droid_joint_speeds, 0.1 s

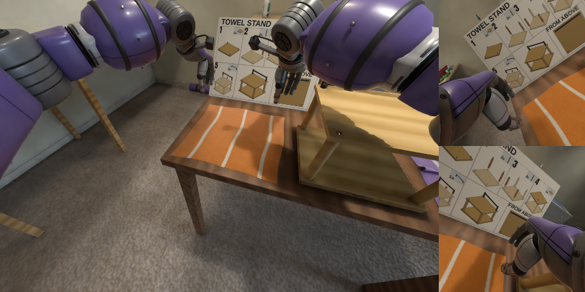R joints 135 8 -88 60 -123 80 -111, 729 -13 106, 5 -1 -100, 97 -25 6, 47, tips 15 16 124, 21 78 126, 4 78 125, -12 79 121. L joints 135 42 -88 73 72 -62 33, 727 239 103, 4 -1 -100, -100 3 -4, 47, tips 15 -16 124, 21 -78 125, 4 -78 125, -12 -78 122. Torso joints 216. Base. Head 18 45. Camera 219 25 348, 67 22 -71, 31 -95 0

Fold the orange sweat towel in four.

[-0.12, 0.02, -0.02, -0.15, 0.02, -0.13, -0.09, 0.51, 0.000, 0.000, 0.000, 0.000, 0.000, 0.000, 0.000, 0.000, 0.000, 0.000, 0.000, 0.000, -0.13, -0.22, 0.00, -0.30, -0.02, 0.08, -0.05, 0.52, 0.000, 0.000, 0.000, 0.000, 0.000, 0.000, 0.000, 0.000, 0.000, 0.000, 0.000, 0.000, 0.000, 0.000, 0.000, 0.00, 0.00, 0.00]
